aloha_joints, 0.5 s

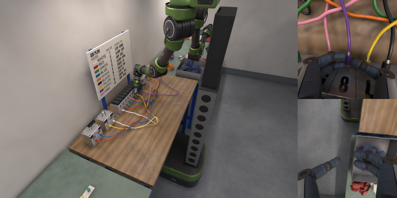R joints 97 10 109 -43 -108 -128, -47 -616 277, -3 16 -99, 98 18 0, 27, tips 0 -22 129, 12 21 131, -12 21 130. L joints -36 24 49 -25 -93 -54, 482 -43 39, -4 -14 -99, 4 99 -15, 7, tips 0 14 128, 12 -11 130, -12 -10 130. Torso joints 807. Base. Camera -152 1073 969, 34 -71 -62, -91 -41 -3
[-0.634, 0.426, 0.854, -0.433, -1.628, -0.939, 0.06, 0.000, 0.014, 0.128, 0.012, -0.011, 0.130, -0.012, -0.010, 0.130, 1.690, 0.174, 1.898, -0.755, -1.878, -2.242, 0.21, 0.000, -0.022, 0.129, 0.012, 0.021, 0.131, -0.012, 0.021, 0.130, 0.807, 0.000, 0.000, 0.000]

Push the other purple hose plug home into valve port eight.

[-0.634, 0.434, 0.839, -0.431, -1.626, -0.928, 0.00, 0.000, 0.011, 0.127, 0.012, -0.008, 0.128, -0.012, -0.007, 0.129, 1.688, 0.175, 1.898, -0.757, -1.880, -2.241, 0.22, 0.000, -0.022, 0.129, 0.012, 0.021, 0.131, -0.012, 0.022, 0.130, 0.807, 0.000, 0.000, 0.000]
